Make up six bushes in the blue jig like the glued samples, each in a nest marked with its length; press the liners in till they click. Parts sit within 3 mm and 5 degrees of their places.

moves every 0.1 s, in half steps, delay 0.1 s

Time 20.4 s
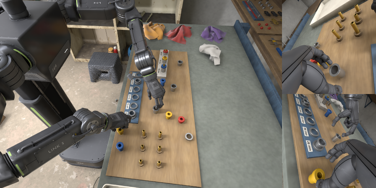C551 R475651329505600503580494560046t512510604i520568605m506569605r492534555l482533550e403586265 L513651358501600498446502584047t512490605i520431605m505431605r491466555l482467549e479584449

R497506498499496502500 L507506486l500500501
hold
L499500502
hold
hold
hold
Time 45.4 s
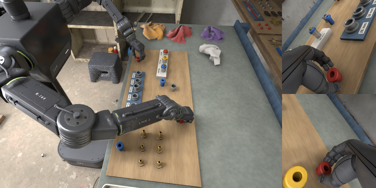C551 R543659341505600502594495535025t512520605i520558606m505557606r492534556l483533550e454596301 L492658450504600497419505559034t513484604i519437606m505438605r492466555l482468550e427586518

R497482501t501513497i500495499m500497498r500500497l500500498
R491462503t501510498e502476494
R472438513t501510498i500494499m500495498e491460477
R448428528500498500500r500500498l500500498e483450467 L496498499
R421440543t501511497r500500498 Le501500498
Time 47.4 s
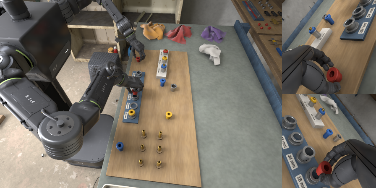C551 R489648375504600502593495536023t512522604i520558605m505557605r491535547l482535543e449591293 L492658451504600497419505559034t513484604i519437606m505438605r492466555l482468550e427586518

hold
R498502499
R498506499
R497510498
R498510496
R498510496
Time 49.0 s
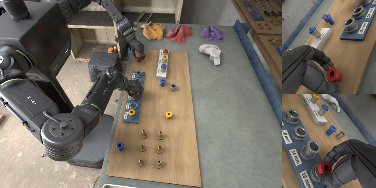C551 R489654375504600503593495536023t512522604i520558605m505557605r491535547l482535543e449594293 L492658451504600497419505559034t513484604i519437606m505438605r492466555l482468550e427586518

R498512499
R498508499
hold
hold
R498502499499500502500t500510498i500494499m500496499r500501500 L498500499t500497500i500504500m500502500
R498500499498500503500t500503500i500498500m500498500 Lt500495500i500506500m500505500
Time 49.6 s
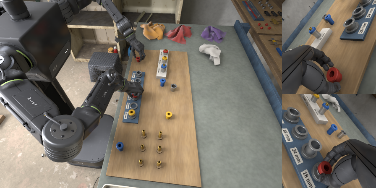C551 R489656375505600504593494536023t512522604i520558605m505557605r491535547l482535543e448596293 L492658451504600497419505559034t513484604i519437606m505438605r492466555l482468550e427586518

R498500499495500504500t500499500i500501500m500501500r500499500 L498500499i500506500
R498500499494500506500t500499500i499502500m500502500r500499500 Lt500496500i500506500m500505500
R498494499494500506500t500499500i499502500m500503500 Lt500501500i500501499m500505500
R497486501497500505500t500498500i500503500m500503500 Lt500497499i500503499m500501500
R497478501498500503500t500495500i500505500m500505500r500500501l500500501 Lt501491498i500504499m500502499r500500499l501499499
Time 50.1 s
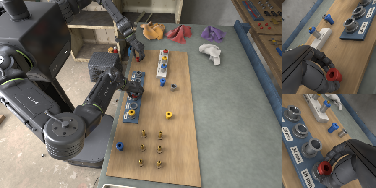C551 R489656375501600501593499536027t512519605i520560606m505559605r492535548l482535543e449594294 L492659451504600497419505559026t513481605i520443606m505443605r492466555l482468550e427586518

R496478499t500494500i500505500m500506501l500499503 Lt501486497i500506499m500503498r500500497l501499498
R484484494r500499505 Lt501489498i499505499m500503499
R473492490m500503500r500499504l501498503 L498494499i499506498l501500498
R468498486l501499503 L498490499t501491498m500504498r500500498l500500498
R470502487r500500502l501499502 L498488496r500500498
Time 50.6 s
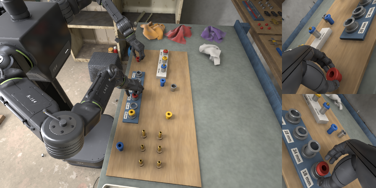C551 R487652375500600500593500537039t512513605i520565606m505565606r492534552l482534546e449592293 L492659451504600497419505559024t513480604i520444606m505443605r492466553l482467548e427586518

R479508491r500500502l500500501 L498488496
R488512497l500500502 L498488499t501490498i499506499m500504499r500500498l500500498
R497514498r500500502e500504500 L498488499
R498514499e502504504 L498490499
R498514499e503500502 L498494499r500499498l500499498
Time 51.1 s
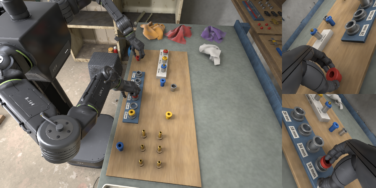C551 R483653373500600500593500537040t512513605i520565606m505566605r492534554l482533549e447593291 L492656450504600497419505559024t513480604i520444605m505443604r492466550l482467545e426586518

hold
Rm500500501
Ri501501500
Lt502490498r500499499l500499499
R498510496t501503500i501498500m500498501 L498496499
R502492487t501506500i500496501m500496501 L499490494
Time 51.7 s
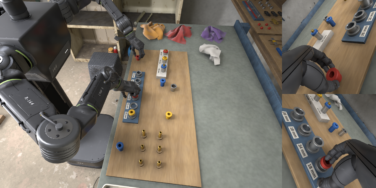C551 R484654373501600501593498536039t512513605i520564605m505565605r492534555l482533550e447593291 L492655450504600497419505559024t513480604i520444606m505443605r492465548l482465543e426586518

R510474471499502502500 L500480486
R526466438500504500500t500504500i500495500m500496500 L498472463
R541468409501504496500t500505499i500498499m500497499 L498466438
R552480388501504496500t500501500i500499500m500498500 L498470417500500500500
R557488377501504496500e434480444 L498476405
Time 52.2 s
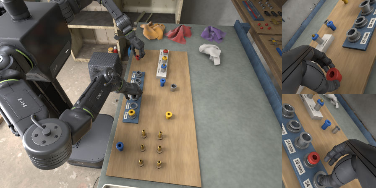C551 R488649365501600500594499535028t513519605i520559605m505560605r492534555l482533550e442589285 L492652445504600497419505559024t513480604i520444606m505443605r492465547l481465542e429585517

R558492376502504497500e437478451 L499480401t501488497i499507498r499499500
R557492377502506494500e441480459 L498482398t501487497m500505499
R556492379502506494500 L497484400t501486497i499508498
R555494381502506494500 L497486400
R558494380501506496500 L496488404
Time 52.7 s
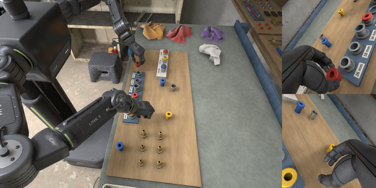C551 R501647338505600502595495532027t513519605i520560606m505559605r492534555l482533550e428585275 L492647424504600497419505559023t513480604i520444605m505443605r491464547l481465542e447583507

R557494382501506496500 L497492407
R553500391502506494500 L498498420e562498431
R545506407 L499506437
R529514435499504494500 L499510461
R515518462 L498514482
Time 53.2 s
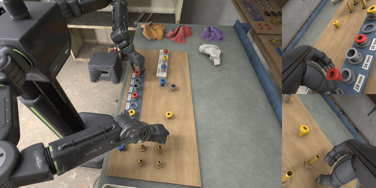C551 R513647313508600503596492528027t513519605i520560606m505559605r492534555l482533550e423585272 L492646405504600497419505559023t513479604i521444606m505443605r491464547l481465542e463583493

R506514484
L497504501
hold
hold
hold
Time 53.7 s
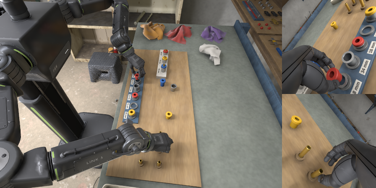C551 R516650308509600502596490527027t513519605i520560606m505559605r492534555l482533550e424586272 L492648402504600497419505559023t513479604i521444606m505443605r491464547l481465542e465584490

hold
R498498503 L498500503
R497498505 L499500504
hold
R498498503
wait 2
R499500502t500503500i500497500m500497500 L499502502
R499506502t500506499i500496499m500497499 L499506502
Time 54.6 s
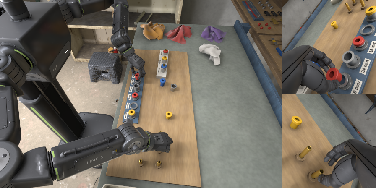C551 R516650308509600502596490527027t513519605i520560606m505559605r492534555l482533550e424586272 L492648402504600497419505559023t513479604i521444606m505443605r491464547l481465542e464584490

R497510501t500502500i500497500m500498500 L499510502
R497512501t500502500i500498500m500499500 L497512501
R498510499t500506498i500497499m500497499r500500499l500500499 L497510501
R500510500t500501500i500499500m500499500r500500501l500500501 L497508501
R499512502t500505499i500497499m500497499r500500499l500500499 L499508502
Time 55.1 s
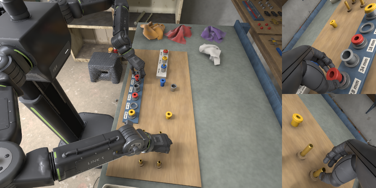C551 R516652308509600502596490527016t513526604i520554605m505555605r492534555l482533550e424587272 L492651402504600497419505559023t513479604i521444606m505443605r491464547l481465542e464586490

R497512501t500498501i500500501m500500501r500500501l500500501 L499508502
R497510501t500502500i500499500m500498500r500501500l500500499 L498508503
Rt500498501i500501501m500500501r500500501l500500501 L496510502
L497510501
Rm500501500 L499512502t503487497i498508498m500506498
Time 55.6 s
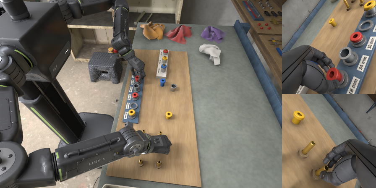C551 R516655308509600502596491527015t513526604i520554606m505554605r492534556l482533550e425588273 L492653403504600497419505559023t513479604i521444606m505443605r491464547l481465542e464587490

Rt500499500 L499512502
L499514502
L497510501
hold
Lt500486497
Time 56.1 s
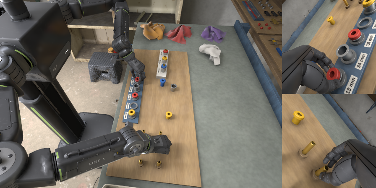C551 R516655308509600502596490527017t513525605i520554606m505554605r492534556l482533551e425588273 L492655403504600497419505559023t515479605i520444606m506444605r491464547l481465542e465589490

hold
hold
Rt500505500i500493499m500495500 L499500502501500503500t500493498i499504499m500503499
L499498502502500504500t501500500i500501500m500501500
Rt500505500i500494500m500495500 L500498500502500504500t501501500i500499500m500499500
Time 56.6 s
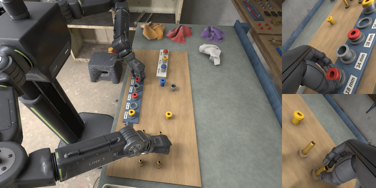C551 R516655308509600502596490527015t513525605i520553606m505554605r492534556l482533551e425588273 L492656402504600497419505559023t514480605i520444606m506444605r491464547l481465542e465589490

Rt500505500i500495500m500495500 L500496500502500504500t501501500i500498500m500498500
Rt500500499i500501500m500495500 L497492501502500504500t500502500i500497500m500497500
Rt500499500m500495500 L497486501502500504500t500502500i500497500m500497500
Rt501507498i499496499m500499499r500500499l500500499 L497482501503500502500t499506500i500493500m500493500r500502502l500501503
Rt501513496i499493498m500498498r500500498l501500498 L496480502t499505500r501502503l500501502
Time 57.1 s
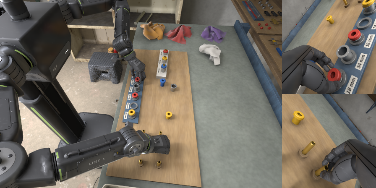C551 R516655308509600502596490527007t513528605i520549606m505546606r492534556l482533551e425588273 L492654402500600499419501559031t514483605i520440606m506440605r491464547l481465542e465587489

R497496501t501511497m500500499r500500497 L486484510t499503500r500501505l501502505
R497494501t501510497i498493498m500498499l501500498 L476492518r500500504l501501502
R497490501m500497498r500500497l501500498e506490502 L471500522t499500500l501502503
R499488502 L472504520r500500502l501501502e487502516
R499488502t502509497i499492497r500500498l500500498 L481510514e493498510
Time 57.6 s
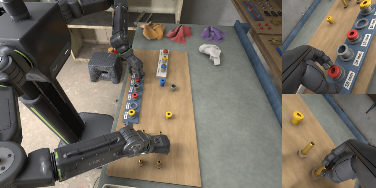C551 R516654308509600502596490527004t512531604i520549606m506546605r492533552l483533547e424587272 L489652405500600500419500559040t513487605i520434606m506434605r491466553l482467547e464586491

R499486502m499498499r500500498l500500498 L490512508r500500502l500500501e498502503
R497488501 L496514502l500500501e502504497
R497490501r500500498l500500498 L497514501e503506495
R499492502 Lr500500501e503506495
Ll500499501
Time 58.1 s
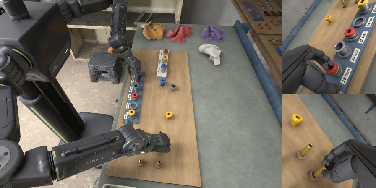C551 R516651308509600502596490527003t512531604i521548606m505545604r492533550l482533545e424585272 L487653406501600499419501559040t513487605i520435605m505435605r491466555l482468549e463586492

Rt503510497i497492497r500501499l500501499
hold
Ri497491497
Rr499501499l500501499 Li501500500m500499501
Rt504511497
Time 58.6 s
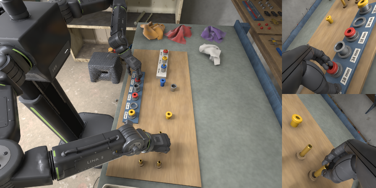C551 R516651308509600502596490527003t512531604i520549606m505545604r492534548l482534544e425585273 L487653406501600499419502559039t513487605i520435605m505435605r492466555l482467550e463587493

Ri498489496
R500500500r500501499l500501500
Rt503511496 Li501499500
Rr500501499 Lm500498501
hold
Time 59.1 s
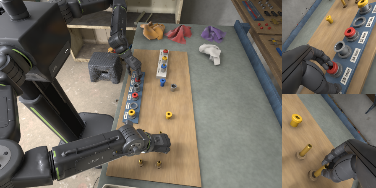C551 R516651308509600502596490527003t512532604i521549606m505545604r491536547l482535543e425585273 L487653406501600499419502559039t513487605i520435605m505435605r492466555l482467550e463587493

Rt503512496i497488495 Li501499501m500498502
hold
R499490502 L504504498501502503500t500503500i501495501m500494502
R497474505t504512495 L518490495501504503500m500493502
R485456519 L544480488501508503500i501494501m499492502
